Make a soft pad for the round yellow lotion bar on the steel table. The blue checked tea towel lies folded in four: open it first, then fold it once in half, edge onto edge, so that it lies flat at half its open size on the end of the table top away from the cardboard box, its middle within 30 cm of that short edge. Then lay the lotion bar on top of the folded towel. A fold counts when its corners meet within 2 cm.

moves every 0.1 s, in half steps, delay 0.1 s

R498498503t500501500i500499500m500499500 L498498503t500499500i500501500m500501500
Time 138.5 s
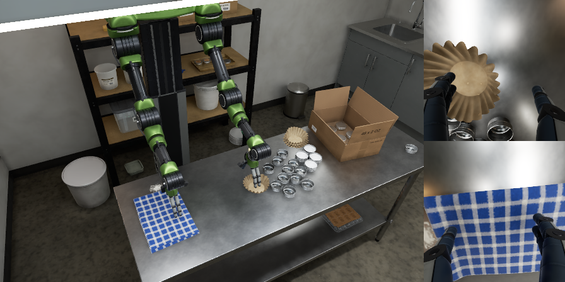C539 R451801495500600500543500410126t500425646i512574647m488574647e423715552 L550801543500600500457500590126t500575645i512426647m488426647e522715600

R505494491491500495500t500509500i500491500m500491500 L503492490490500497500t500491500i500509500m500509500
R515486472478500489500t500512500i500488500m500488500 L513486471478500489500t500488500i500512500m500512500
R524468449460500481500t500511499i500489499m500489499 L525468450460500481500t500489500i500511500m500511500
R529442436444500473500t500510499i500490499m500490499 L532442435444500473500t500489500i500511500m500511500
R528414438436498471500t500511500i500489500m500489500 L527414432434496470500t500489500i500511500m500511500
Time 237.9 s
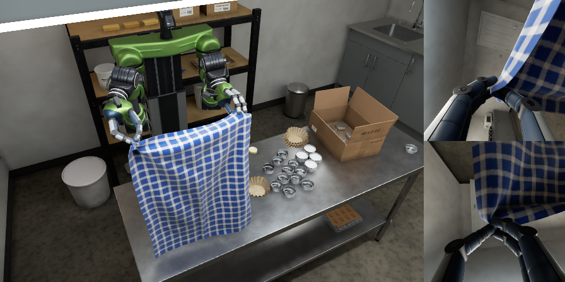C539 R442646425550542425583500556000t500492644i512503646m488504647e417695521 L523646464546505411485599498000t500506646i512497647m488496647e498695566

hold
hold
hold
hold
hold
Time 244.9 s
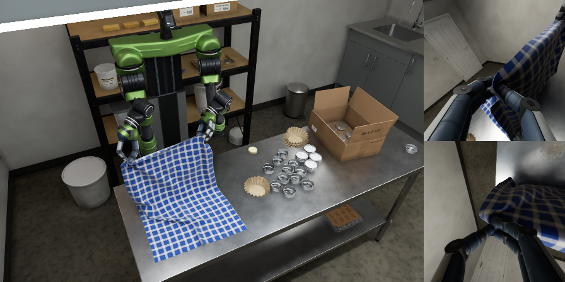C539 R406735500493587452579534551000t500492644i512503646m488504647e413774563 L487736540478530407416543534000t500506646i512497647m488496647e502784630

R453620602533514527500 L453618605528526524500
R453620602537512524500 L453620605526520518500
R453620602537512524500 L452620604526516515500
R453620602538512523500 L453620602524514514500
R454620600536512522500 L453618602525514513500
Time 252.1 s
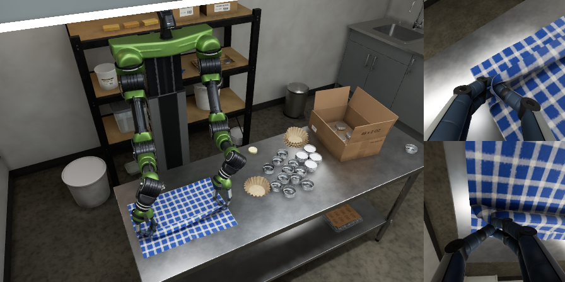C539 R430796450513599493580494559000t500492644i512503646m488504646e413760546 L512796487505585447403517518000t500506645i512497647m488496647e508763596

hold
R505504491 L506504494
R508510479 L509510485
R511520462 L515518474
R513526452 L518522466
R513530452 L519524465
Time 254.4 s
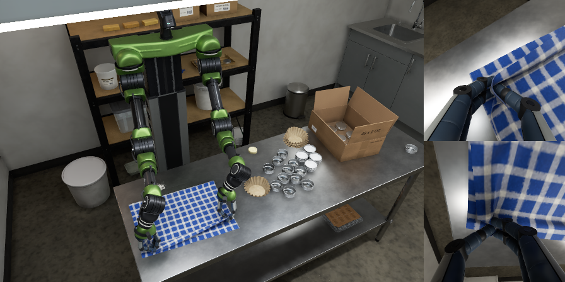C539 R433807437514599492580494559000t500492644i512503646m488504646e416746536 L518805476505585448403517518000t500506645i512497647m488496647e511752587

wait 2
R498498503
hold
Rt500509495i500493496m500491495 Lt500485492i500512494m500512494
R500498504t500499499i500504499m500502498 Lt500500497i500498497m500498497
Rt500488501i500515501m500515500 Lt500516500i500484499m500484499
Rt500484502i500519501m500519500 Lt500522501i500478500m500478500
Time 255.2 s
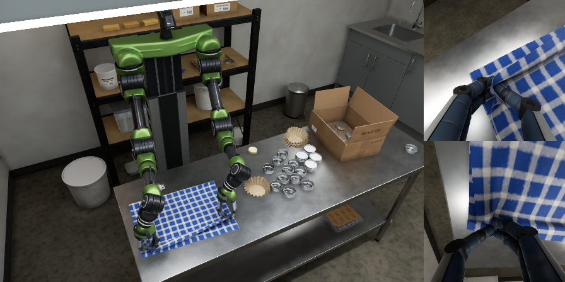C539 R433807437514599493580493559000t500492643i512506645m488505646e416746536 L518806476505585448403517518000t500506644i512495646m488495646e511752587

Rt500485502i500516501m500517501 Lt500521502i500478501m500478501
Rt500493501i500508501m500509501 Lt500511500i500488500m500488500
Ri500503500 Lt500503500i500495500
hold
hold
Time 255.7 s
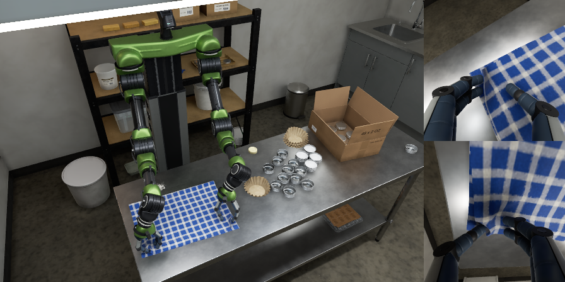C539 R433807437514599493580493559030t500476646i512523646m488523647e416747536 L518806476505585448403517518038t500528646i512473647m488473646e511752587

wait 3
L505498503
L512498503498500499500
R498496503 L521498501497500498500
R495496501 L531498500495500497500
R491496499 L536494498492500498500
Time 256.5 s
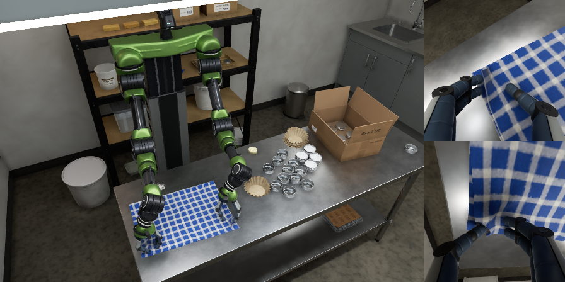C539 R433807437514599493580493559030t500476646i512523646m488523647e416747536 L520806476505584446403518518038t500528646i512473647m488473646e513752587

R487494499 L540492499492500498500
R484486500 L539488498492500498500
R486476501 L539486498493500496500
R488466504 L536478498493500496500
R492456509 L533472499
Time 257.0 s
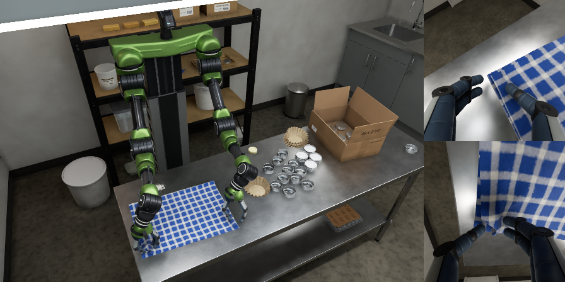C539 R430804436514599492580493559030t500476646i512523646m488523647e414747535 L528804474507581442404521517038t500528646i512473647m488473646e516751587

R493448515 L523462500
R496444519 L515452502
R497446524 L502444504
R498450527 L490438505
R500460523 L485448505
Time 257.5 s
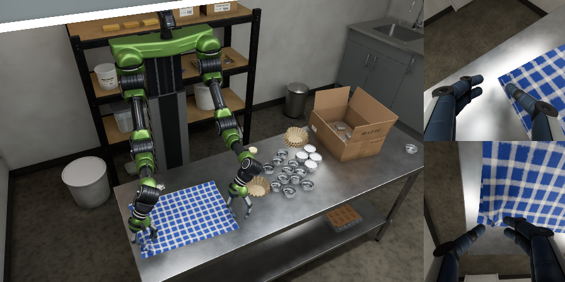C539 R429794440514599492580494559030t500476646i512523646m488523647e414750538 L531794474508581441404522517038t500528646i512473647m488473646e517750587

R500474516 L490466505
hold
hold
hold
R507506492500498500500t500497500i500503500m500503500 L486506496503484502500t500495500i500504500m500503501
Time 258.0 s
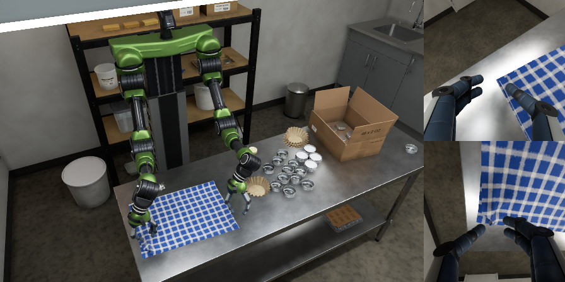C539 R429791441514599493580493559030t500476646i512523646m488523647e414751538 L530790474508581441404522517038t500528646i512473647m488473646e517750587

R513518482500496500500 L470516491508468507500i500505500m500504501
R519534472499494502500 L452534483513448510500m500505500
R521546468499492502500 L448546478514436511500t500496499m500503499
R517552475499492502500 L451554480514434511500t500499500m500502500
R512552484497492501500 L464556486514438511500m500501500
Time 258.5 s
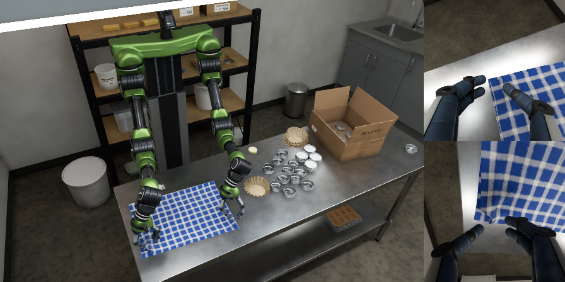C539 R432798436513599493578494563035t500473646i512526646m488526647e416744534 L522798471521586454402516485027t500522645i512478647m488477646e510749584

R506548494497494501500 L478552494511446509500t500501500
R503540499497494501500 L489544498510454506500
R501530503 L496534502507466504500
R500520504 L498522503505476503500
R500510504
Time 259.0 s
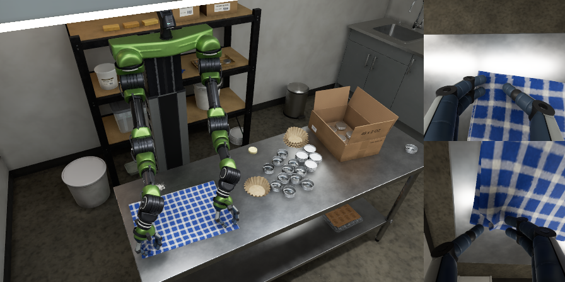C539 R433807434513599493575495565036t500473646i512526646m488526647e416743534 L520807469529590468411513457028t500523645i512478647m488478647e506745581

L500504504
hold
hold
Lt500501501
hold
Lt500502501
hold
R501496505
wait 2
Lt500503500
hold
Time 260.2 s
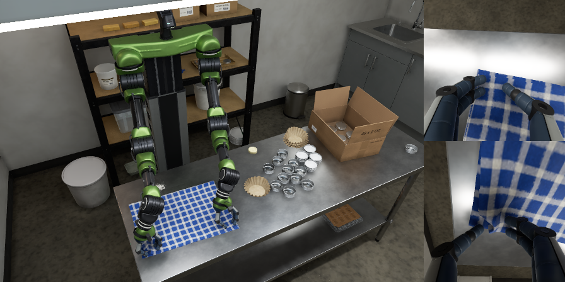C539 R433807434513599493575495565036t500473646i512526646m488526647e416743534 L519807469529590469412513455028t500523645i512478647m488478647e506744580

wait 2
Rt500505500i500495500m500494500 Lt500493501i500505500m500505500
R500498504501498498500 Lt500491501
Rt500505500m500494500 L500500504502498497500t500496500i500505500m500505500
Rt500505500i500495500m500494500 Lt500496500i500505500m500505500
R500496504501500498500t500505500i500495500m500494500 L501500505501498494500i500505500m500505500
Rt500505500i500495500m500494500 L501500505501498494500t500497499i500502499m500502499
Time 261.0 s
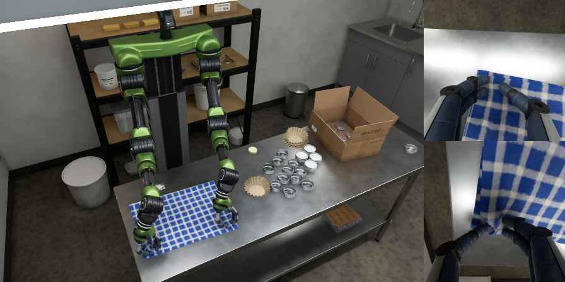C539 R433807434514599493575494566022t500480646i512520646m488518647e416743533 L519807469531590470412515454015t500516646i512484647m488483647e505744580

R500496504502500497500t500505500i500495500m500494500 L500502504501498494500t500492497i500505498m500506498
Rt500505500i500495500m500494500 L500500504503498495500t500487495i500508497m500510496
Rt500505500i500495500m500494500 L500500504t500488495i500508497m500510496
R500496504501500498500t500505500i500495500m500494500 Li500506498
Rt500506500i500494500m500494500 Lt500498500m500504500
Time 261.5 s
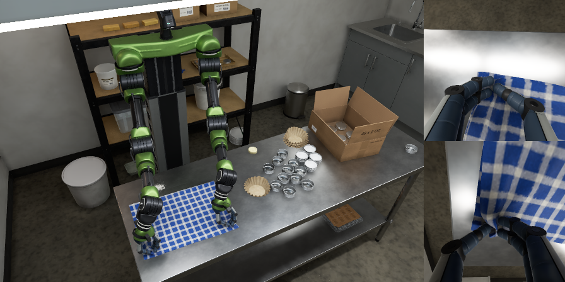C539 R433807434515599495575492566008t500487646i512514647m488510647e415742533 L519808469534590472414518453000t500503641i512493644m488492644e504742579

Rt500506499i500494499m500493499 Lt500501502i500500501m500501501
Rt500507499i500493499m500493499 Lt500503502i500498501m500499501
Rt500506499i500494499m500494499 L501498505m500499501
Rt500501499i500494499 Lt500503501i500498501
Rt500501499i500493499m500497498 Lt500508503i500495502m500495502
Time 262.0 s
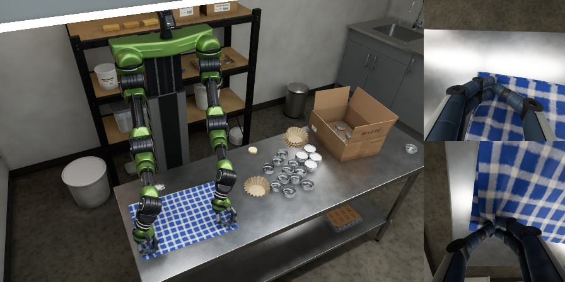C539 R433807434516599495575491566000t500491647i512509647m488505648e415742533 L519808469534590472414518453000t500506643i512492645m488492645e504742579

Ri500493499 Lm500494502
Ri500493499 Lm500494502
Rt500505498i500496498m500495498 Lm500495502
Rt500510496i500493496m500491497 Lt500503501
Rt500515493i500489494m500488495
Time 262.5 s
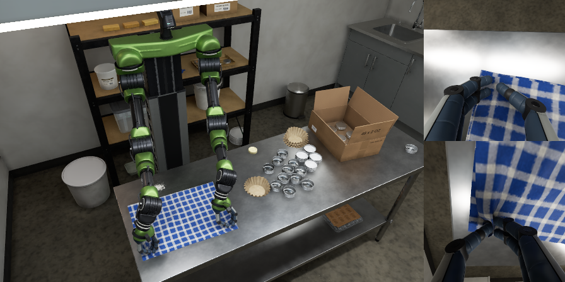C539 R433807434516599495575491566000t500490646i512506647m488504647e415742533 L519808469534590472414518453008t500513645i512488646m488487647e504742579

Rt500516492m500487494
Rt500515493 Lt500503500
hold
Lt500503501
Lt500503501
Lt500509501i500494500m500492501
R501494505498500503500 L501500505499500502500t500514501i500490501m500486501
R501492505496500507500 L501500505498502503500t500515500i500492500m500486500
R503488507492502509500 L501500505497502505500t500513500i500495500m500494499
R503486507490502513500i500489495 L501502505496504507500m500501499
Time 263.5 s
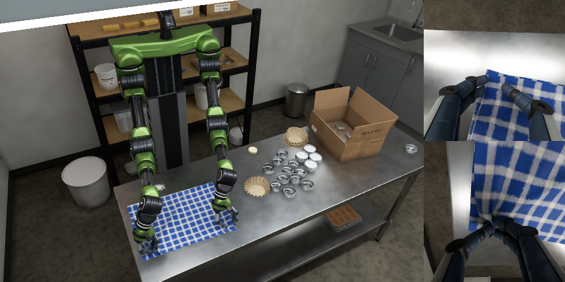C539 R433806435514599494575494566000t500490646i512506647m488504647e416743534 L520807469533590471413517453030t500524645i512479647m488475647e505743580

R503482507486502515500 Lt500506501m500504500
R503480507485502517500 L500500504497504505500t500503501m500503500
R505478508484504519500 L498496503t500502502
R503476507484504519500 L499492506t500500502
R502476508483504520500 L498482508t500499501
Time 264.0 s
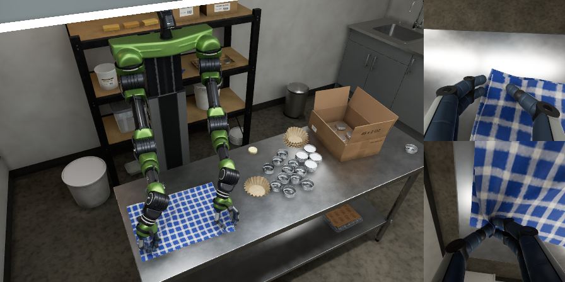C539 R434803435503599484576508564000t500491646i512506647m488503647e419749539 L520807469529590468412513455034t500528646i512478647m488477647e506745581

R502476508483504520500 L497470510t500498500
R502478508484504519500 L495452516t500496500
R503480507486502515500 L492442521t500496499
R504484505488502512500 L490434524
R501490505492502509500 L489436526
